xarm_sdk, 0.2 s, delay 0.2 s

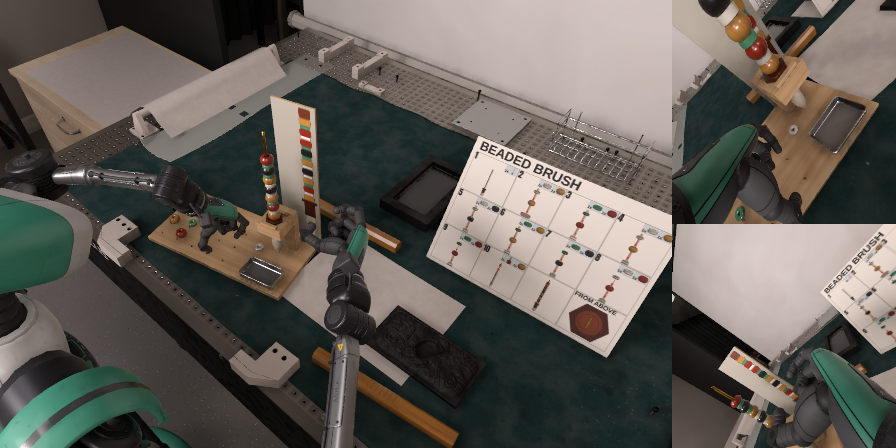R 568 -154 1075, 13 99 0, 99 -13 0, 28, tips 16 17 107, 16 77 108, 6 44 74, -10 40 66, -22 39 60. L 509 100 863, -16 3 -99, -98 13 16, 38, tips 16 -9 118, 15 -81 113, 6 -43 74, -10 -40 66, -21 -39 59. Base. Camera 116 -598 1706, 52 47 -72, 66 -75 -1
right.set_servo_cartesian([568.1, -154.4, 1075.1, -37.2, -89.9, -60.2])
right.set_gripper_position(249)
right.move_thumb(15.7, 17.1, 106.7)
right.move_index(16.4, 76.7, 107.8)
right.move_middle(6.5, 43.9, 74.4)
right.move_ring(-10.2, 40.1, 65.7)
right.move_little(-21.6, 38.7, 59.6)
left.set_servo_cartesian([509.1, 99.6, 862.7, 170.7, 0.7, -97.5])
left.set_gripper_position(340)
left.move_thumb(15.6, -8.6, 118.3)
left.move_index(15.5, -80.6, 113.3)
left.move_middle(5.7, -43.4, 74.1)
left.move_ring(-9.6, -40.1, 65.9)
left.move_little(-21.0, -38.6, 59.5)
base.move(0.0, 0.0, 0.0)

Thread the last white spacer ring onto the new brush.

right.set_servo_cartesian([568.1, -154.3, 1075.2, -36.9, -89.9, -60.5])
right.move_thumb(15.6, 17.1, 106.7)
right.move_index(16.9, 76.9, 107.9)
right.move_middle(6.5, 43.9, 73.7)
right.move_ring(-10.2, 40.1, 65.8)
right.move_little(-21.4, 38.8, 59.7)
left.set_servo_cartesian([552.3, 87.9, 856.7, 177.3, 0.3, -88.9])
left.set_gripper_position(178)
left.move_thumb(16.9, -22.9, 106.3)
left.move_index(16.5, -71.2, 107.6)
left.move_middle(5.7, -43.4, 74.2)
left.move_ring(-9.6, -40.1, 65.3)
left.move_little(-21.1, -39.0, 58.8)
base.move(0.0, 0.1, 0.0)
